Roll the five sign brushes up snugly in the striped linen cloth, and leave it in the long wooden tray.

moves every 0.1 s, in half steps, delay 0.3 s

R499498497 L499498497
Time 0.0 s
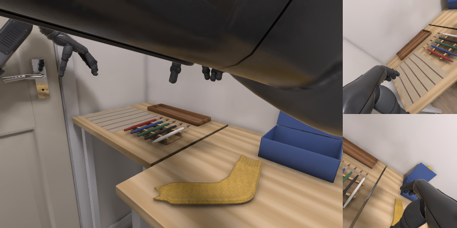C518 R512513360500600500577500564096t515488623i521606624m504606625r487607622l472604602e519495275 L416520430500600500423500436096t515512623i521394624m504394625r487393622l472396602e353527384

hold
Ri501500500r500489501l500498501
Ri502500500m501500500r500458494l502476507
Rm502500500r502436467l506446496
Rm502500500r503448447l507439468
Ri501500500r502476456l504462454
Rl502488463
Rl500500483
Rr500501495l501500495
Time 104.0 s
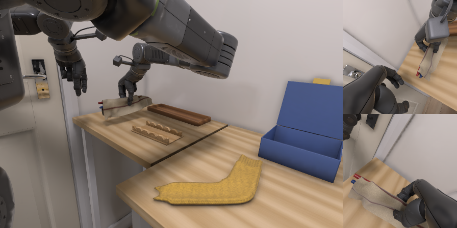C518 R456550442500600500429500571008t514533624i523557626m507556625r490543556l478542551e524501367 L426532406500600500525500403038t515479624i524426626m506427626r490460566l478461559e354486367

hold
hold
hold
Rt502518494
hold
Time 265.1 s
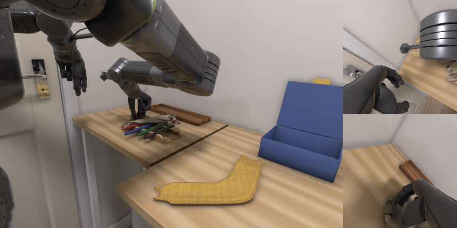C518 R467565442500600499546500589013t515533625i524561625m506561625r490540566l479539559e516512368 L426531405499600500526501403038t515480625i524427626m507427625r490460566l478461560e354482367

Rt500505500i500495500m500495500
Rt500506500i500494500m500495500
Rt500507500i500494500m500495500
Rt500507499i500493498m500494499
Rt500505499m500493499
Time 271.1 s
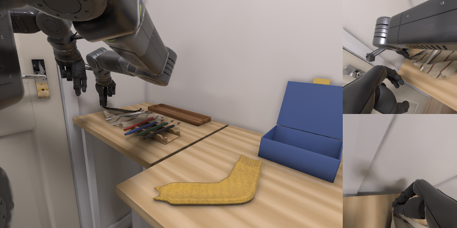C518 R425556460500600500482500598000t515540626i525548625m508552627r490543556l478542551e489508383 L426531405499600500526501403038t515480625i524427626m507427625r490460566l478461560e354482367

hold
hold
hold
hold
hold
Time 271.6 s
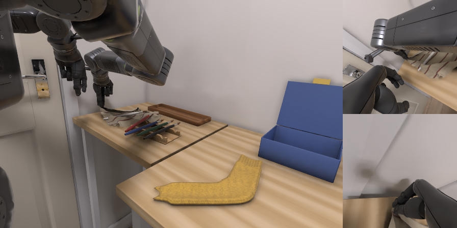C518 R423557460500600500479500598000t515539626i525548625m508551627r490543556l478542551e488508384 L426531405499600500526501403038t515480625i524427626m507427625r490460566l478461560e354482367

R499498497
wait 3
R499508497
R499518497
R499524497
R499524497
R499524497
R499524497i497493497
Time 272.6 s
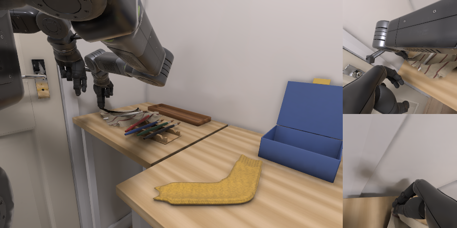C518 R423559460500600500479500598000t515539626i525548625m508551627r490543556l478542551e487509383 L426531405499600500526501403038t515480625i524427626m507427625r490460566l478461560e354482367

R498514499t501515495i498499499m498496496r500500502l500500501
Rt500499498i500509501m499507498r500499504l501497503
R499498497t500489499i500516501m499516500r500499506l501498507
Rt500484498i500518500m500515499r500499504
Rt500486499i499513500l500500504
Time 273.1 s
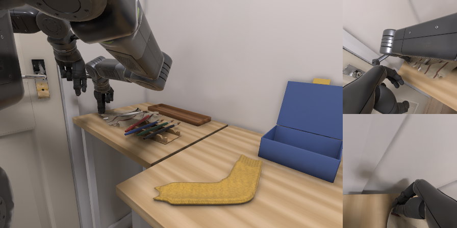C518 R423565460500600500479500598000t515540626i525548625m507552627r490543556l478542551e487512382 L426531405499600500526501403038t515480625i524427626m507427625r490460566l478461560e354482367

Rt500494499i499506499m500503499r500500502
Ri499501500l500500502
Rr500500502
Rr500500502
R499496497
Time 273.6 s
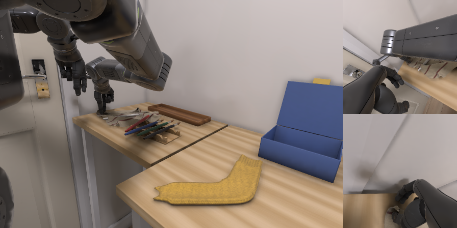C518 R423565460500600500479500598027t515526624i524568625m506568625r490541562l478539558e487512382 L426531405499600500526501403038t515480625i524427626m507427625r490460566l478461560e354482367

R500496496r500499501
Rr500499501
R499494494
R499490494
R502478494
R503466495e513480506
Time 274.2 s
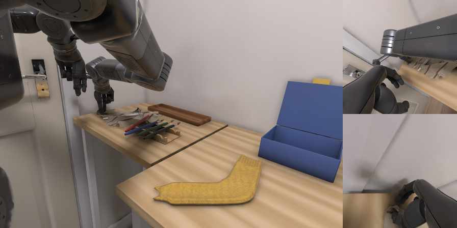C518 R423565459500600500479500598027t515526624i523568626m506568625r490540566l478539560e487512382 L426531405499600500526501403038t515480625i524427626m507427625r490460566l478461560e354482367

R508454491500496500500e521478504
R520450484500492500500e536478499
R543454470500480500500
R565460456500468500500
R586470443500456500500
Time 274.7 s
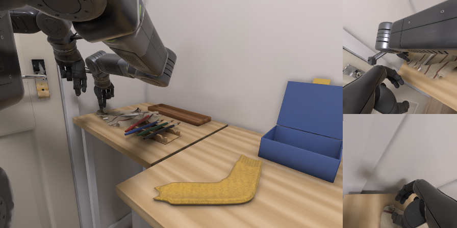C518 R424558458500600500478500597027t515526624i523568626m506568625r490540566l478539560e490509383 L426531405500600500526501403038t515480625i524427626m507427625r490460566l478461560e354482367

R597474436500450500500t500501501i500497500m500498501
R603478430500446500500t500501500i500499500m500499500
R601484426498446499500t500506499i500496499m500497499r500500499l501500499
R595494420498446499500t500501500i500499500m500499500r500500501l501500500
R588506416497450501500t500505499i500497499m500497499r500500499l500500499
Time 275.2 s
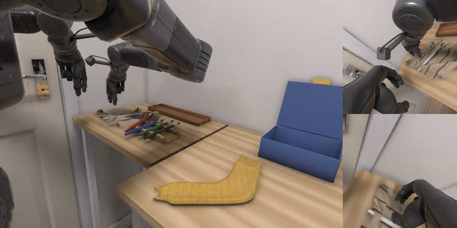C518 R443550447500600501449500586025t515526624i523566626m506567626r490540566l478539560e512504375 L426531405499600500526501403038t515480625i524427626m507427625r490460566l478461560e354482367

R584516416499454502500t500499501i500500501m500499501r500500501l500499500
R579518420499458502500t500503500i500499500m500499500r501500500l500500499
R560516434500466500500t500507498i500496499m500497499r500500498l500500498
R540510455498476499500t500499500i501500500m500499500r500500501l500500501
R520504475498486499500i500501500r500500501l500500501
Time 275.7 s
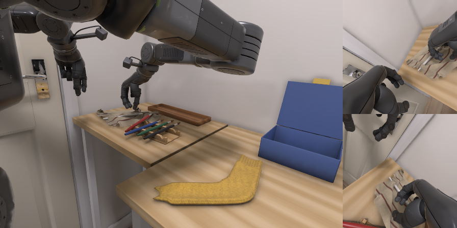C518 R465551427500600501418500558019t515530624i523564625m506564625r490540566l479539559e534498357 L426531405500600500526501403038t515480625i524427626m507427625r490460566l478461560e354482367

hold
Rm500501500
hold
hold
R497514501500498500500
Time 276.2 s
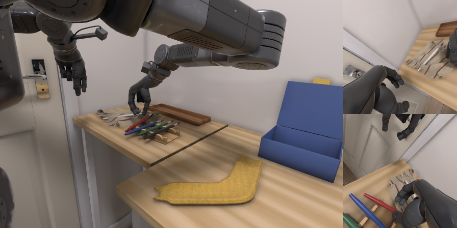C518 R473553420500600500411500545019t515530624i524564625m506563625r490540566l478539560e540494349 L426531405500600500526501403038t515480625i524427626m507427625r490460566l478461560e354482367

R496530502500496500500
R495540504500496500500
R497536505500496500500
R498522503
R498508499
hold
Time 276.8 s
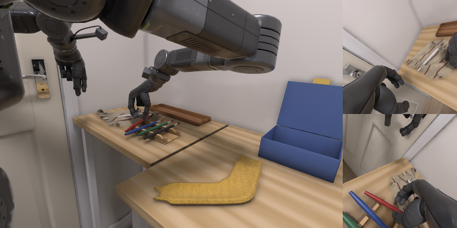C518 R472558420500600500410500543020t515529624i523564625m506564625r490540566l478539560e539496350 L426531405499600500526501403038t515480625i524427626m507427625r490460566l478461560e354482367

Rt500502500i500498500m500498500
Rt500505500i500496500m500496500
Rm500496500
Rt500504500i500496500m500495500
Rt500504500i500496500m500495500
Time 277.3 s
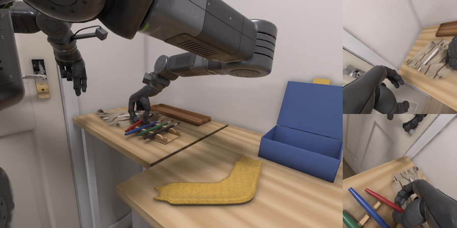C518 R472561421500600500409500542019t515530624i523563625m506564625r490540566l478539560e538498351 L426531405499600500526501403038t515480625i524427626m507427625r490460566l478461560e354482367

Rt500504500i500496500m500495500
Rt500499500i500495500m500501500
Rt500503499i500499500m500498499
Rt500507498i499498499m499496498r500500498l501500498
Ri499499499r500500497
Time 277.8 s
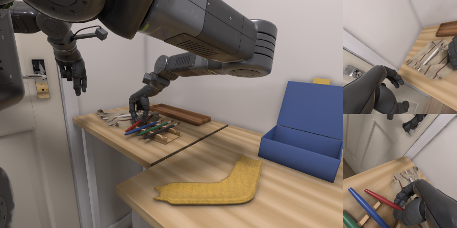C518 R472561421500600500409500542009t515534625i524558625m507558626r490540566l478539560e538498351 L426531405499600500526501403038t515480625i524427626m507427625r490460566l478461560e354482367

Ri499498499l501500497
Rr500500497
Rt501506498r500500497l500500498
Rl500500498
hold
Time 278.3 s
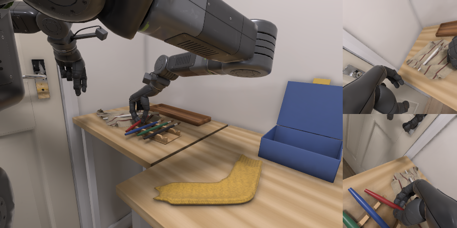C518 R472561421500600500409500542008t515535624i523557625m506558625r490540564l479539557e538498351 L426531405499600500526501403038t515480625i524427626m507427625r490460566l478461560e354482367

Rr499501498l500501498
R498496496
R495494492
R492490486
R489488476
R484488469e511482490
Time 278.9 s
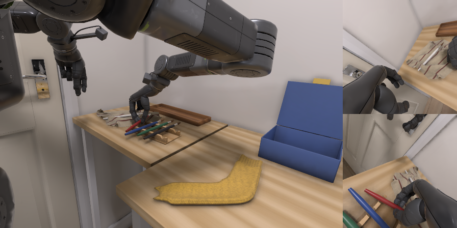C518 R472561421500600500409500542008t515535624i523557625m506558625r490541560l479540554e538498351 L426531405499600500526501403038t515480625i524427626m507427625r490460566l478461560e354482367

R481488462
R481490462
R480492461
R484494466
R488494474
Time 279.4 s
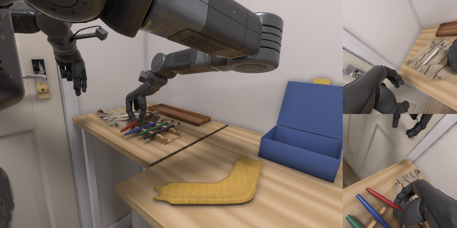C518 R470559416500600500409500542008t515535624i523557625m506557625r490541560l479540554e540495349 L426531405499600500526501403038t515480625i524427626m507427625r490460566l478461560e354482367

R492496483
hold
hold
Rt499506499i500497499r500501499
hold
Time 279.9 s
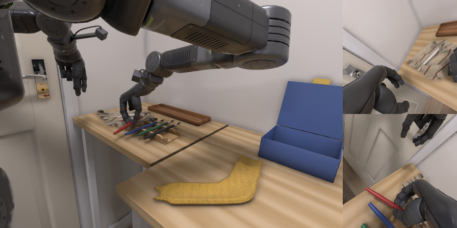C518 R467558409500600500409500542008t515535624i523557625m506557625r490541560l479540554e542493347 L426531405499600500526501403038t515480625i524427626m507427625r490460566l478461560e354482367

hold
hold
R505492496
R514486492
R534480488500504500500
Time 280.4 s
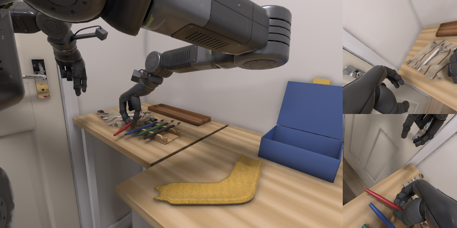C518 R466558409500600500409500542007t515535625i524557625m506557625r490541559l479540554e542493347 L426531405499600500526501403038t515480625i524427626m507427625r490460566l478461560e354482367

R551478483499508502500
R570480475495518504500
R581486473492524505500
R590496469490528505500
R592502470491526506500
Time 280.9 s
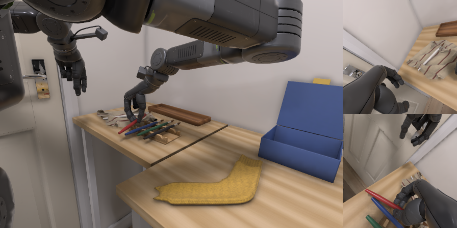C518 R472555407500600499410500545007t515535625i524557625m506558625r490541559l479540553e545489342 L426531405500600500526501403038t515480625i524427626m507427625r490460566l478461560e354482367

R589508471493520503500
R581510473496512502500
R560510479
R542508486
R519504493
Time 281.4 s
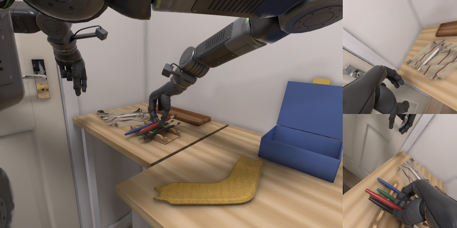C518 R494555400495600494421500562007t515535625i524557625m506558625r490541559l479540553e550475328 L426531405499600500526501403038t515480625i524427626m507427625r490460566l478461560e354482367

hold
hold
R498496499
hold
R498502499
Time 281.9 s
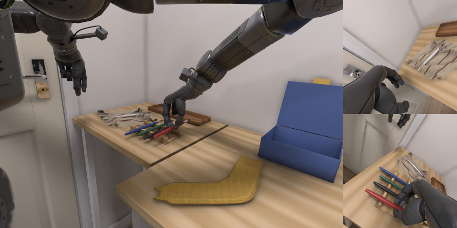C518 R503557397494600493423500563007t515535625i524557625m506558625r490541559l479540553e551471324 L426531405499600500526501403038t515480625i524427626m507427625r490460566l478461560e354482367

R498514499
R497522498
R498526499
R498520499t500503499i500499500m500499500
R498510499t500499500i500501500m500499500
Rm500501500
Rt500498500i500501500m500501500
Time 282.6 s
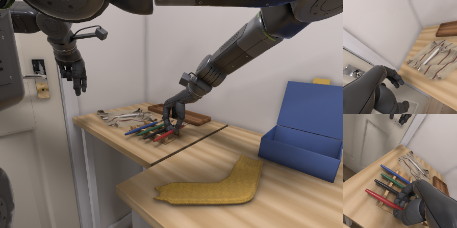C518 R503560397494600493422500563007t515535625i524557625m506558625r490541559l479540553e550473326 L426531405499600501526501403038t515480625i524427626m507427625r490460566l478461560e354482367

Rt500498500i500502500m500503500
Rt500497500i500503500m500503500
Rt500496500i500504500m500504500r500500502l500500502
Rr500500503l501498503
Rt501499500i500502500r500500504
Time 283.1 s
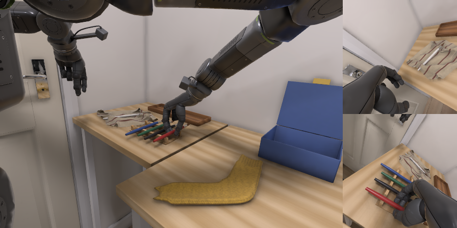C518 R503562397494600493422500563012t514533625i524559626m506559626r490541559l479540553e550473326 L426531405499600500526501403038t515480625i524427626m507427625r490460566l478461560e354482367

Rl501499503
Rr500500502
Rr500500502
R498492499l500500501
R498482499r500500502l500500501
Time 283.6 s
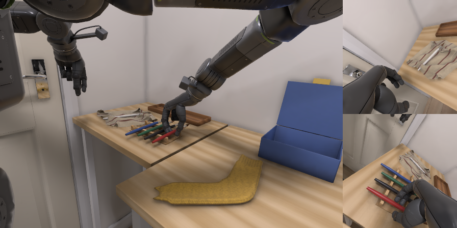C518 R503562397494600493422500563019t515530625i524563626m506563626r490541563l479538557e550473326 L426531405499600500526501403038t515480625i524427626m507427625r490460566l478461560e354482367

R491472506501502498500r500499501 L498502503500504500500
R479464518501506498500r500499501l500501501 L498506511500510500500
R459464538502512497500r500499501 L497514524500520500500
R438472560502518497500 L497522538500532500500
R422482576502522497500 L497530550498542499500
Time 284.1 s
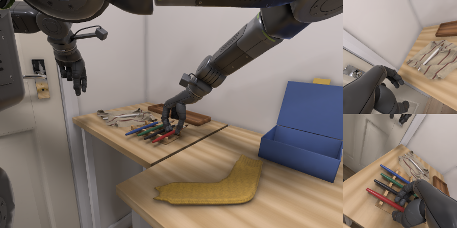C518 R503559397494600493423500564019t515530625i524563626m506563626r490541565l479538559e550472325 L426531405499600501525501403038t515480625i524427626m507427625r490460566l478461560e354482367

R415490586505524496500 L498534556498548499500
R413492589505526496500 L497534557501550498500e477512495
R411492588506526494500e456572585 L497534557501552498500
R411490588506526494500e446564589 L497534557501552498500
R412492587506526494500 L498536556501550498500
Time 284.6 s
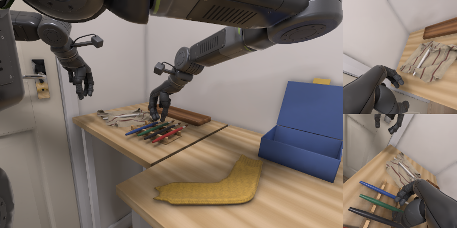C518 R489554412496600495433501574019t515530625i524563626m506563626r490540566l479539560e548483335 L426537415499600499498499400038t515480625i524427626m507427625r490460566l478461560e349485367

R417500583505522496500 L498540556501546498500
R423508577502516497500 L499544554501544498500
R433514569501508498500 L499546551501540498500
R438520560 L501548548501536498500
R449518548 L500544540501530498500
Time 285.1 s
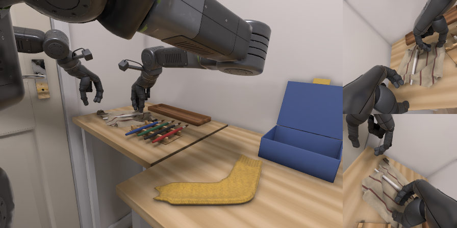C518 R468553434499600499449500586019t515530625i524563626m506563626r490540566l479539560e534499356 L426547429499600500457499410038t515480625i524427626m507427625r490460566l478461560e348489366

R463514533 L499534528502522501500
R478506519 L499518516503512499500
L498506506
R496500500
L498496496500500500500
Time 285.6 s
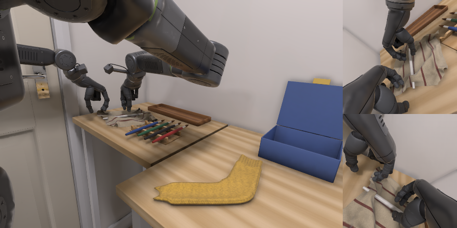C518 R455558448500600499452501588019t515530625i524563626m506563626r490540566l479539560e519506369 L426558440499600499434499425038t515480625i524427626m507427625r490460566l478461560e357497365

L498498496
hold
hold
R499504497 L499504497499500502500
R499512497 L499512497
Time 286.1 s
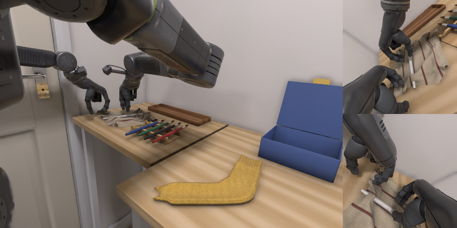C518 R453558449500600500452500588019t515530625i524563626m506563626r490540566l479539560e518507370 L426559441499600500432500426038t515480625i524427626m507427625r490460566l478461560e359498365

R498522499 L499522497498500503500
R498526499 L499524497496500502500
R497524498 L499522497
R498518496 L499516497499500502500
R498510496 L497510498
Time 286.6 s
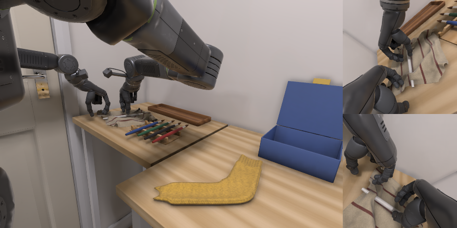C518 R453562449500600500453500588019t515530625i524563626m506563626r490540566l479539560e517508370 L426562441498600499432497426038t515480625i524427626m507427625r490460566l478461560e361499365

R499506497 L497506498
hold
hold
Li500499500
R498498499t500506500i500494500m500494500
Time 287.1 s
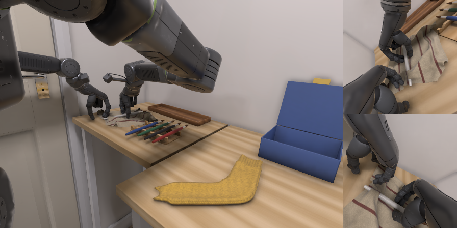C518 R453566449500600500453500588019t515530625i524563626m506563626r490540566l479539560e516510369 L426565442497600498432497426037t515480625i524427625m507427625r490460566l478461560e364501364

hold
Rt500507500i500494500m500494500
Rt500506500i500494500m500494500
Rt500506500i500494500m500494500
Rt500507499i500493499m500494499 Lm499499501
Rt500501499i499499499m500494499
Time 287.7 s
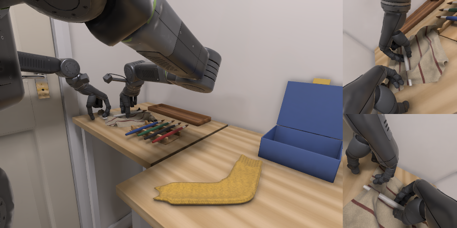C518 R453565449500600500453500588007t515536625i524558626m506557626r490540566l479539560e516510369 L426565442497600498432497427037t515480625i524427625m507427625r490460566l478461560e364501364

Ri499500499m500494499 Li500498501
Rt500506498i499497499m500498499 L497504498
Rt500510497i499494499m500498498r500500497l500500498
Rl501500497 Lm500499500
Rr500500497 Li500497500
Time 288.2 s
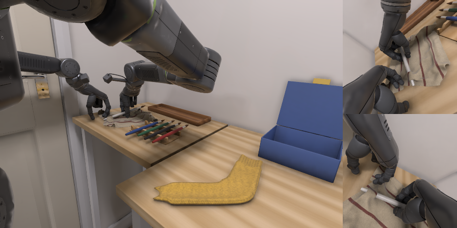C518 R453566449500600500453500588000t515537625i524554625m506549626r490540566l479539560e516510369 L426565442498600498432497427037t515480625i524427625m506427625r490460566l478461560e364501364

Rr500500497l501501498 Lm501499500
Rr500500497l500500498
Rr500500497l500500498
Rl500500498 Lm500499501
Rr500501498l500501498 Li500497501
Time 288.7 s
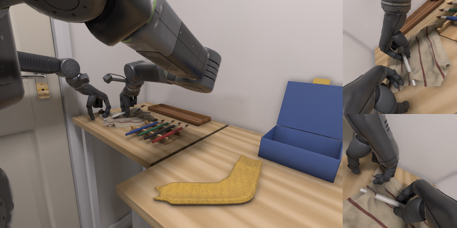C518 R453566449500600500453500588000t515540625i524552626m506551625r490540562l479540556e516510369 L426565442498600498432497427037t515480625i524427625m506427625r490460566l478461560e364501364

Rt500507498i500498499m500498499r500501499l500500499
Rt500500499i500503499m500504499r500500502l500500502 Li500497501
Rt500493500i501510500m500510500r500498503l500500503
Rt499490500m500512500r500500506l500499503 Li500496500m500498500
Ri500510500r500501504l500500502
Rm500504500r500501503l500500502
Rt500498500i499504500
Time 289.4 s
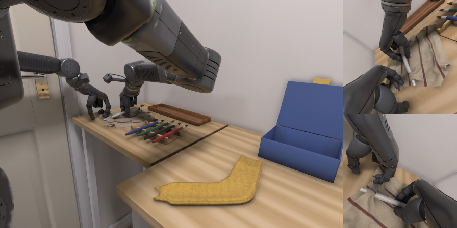C518 R453566449500600500453500588001t516539624i524555625m506555625r490540561l478540555e516510369 L426565442498600498432497427037t515480625i524427626m506427625r490460566l478461560e364501364

Ri500501500l500500502
R498496499i500499500 Lm500499501
R498490499
Rl501499501
R498492499 Li500498501
hold
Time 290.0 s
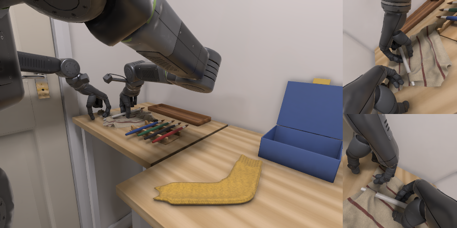C518 R453566449500600500453500588019t515530624i524565625m506564625r490540566l478540559e516510369 L426565442498600498432497426038t515480625i523426625m506426625r490460566l478461560e364501364

hold
R498496499t500505500i500496500m500495500
R497496501
Ri500496500m500495500
Rt500504500i500496500m500495500 Li501498501
Rt500504500i500496500m500495500
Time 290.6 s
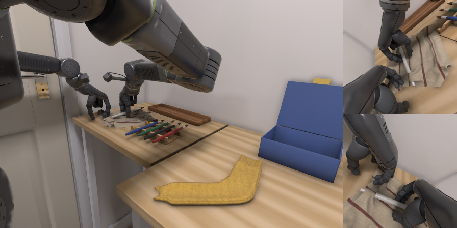C518 R453564449500600500452500588018t515531624i524563625m506563625r490540566l479539560e516509369 L426565442498600498432497426038t515480625i523426626m506427625r490460566l478461560e364501364

Rt500504500i500495500m500495500 Li501499500
Rt500504500i500495500m500494500
Rt500504500i500495500
Rt500501500i499499500m500499500
Rt501505498i499498499m500499498r500500499l500500498
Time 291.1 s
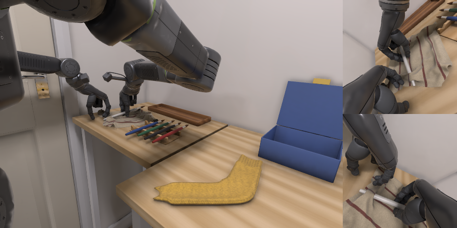C518 R453564450500600500452500588003t515538624i524557625m506555626r490540566l479539560e516509370 L426565442498600498432497426038t515480625i524427626m506426626r490460566l478461560e364501364

Rt501505497i499498498m500499498r500500497l500500497
Rt501507498i499496499m500496499 Lm500499500
Rt500505499r500500497l501500497
R501496498t500504500m499497500r500500497 Li500499500
R503496502i500498499m499498499l500501498
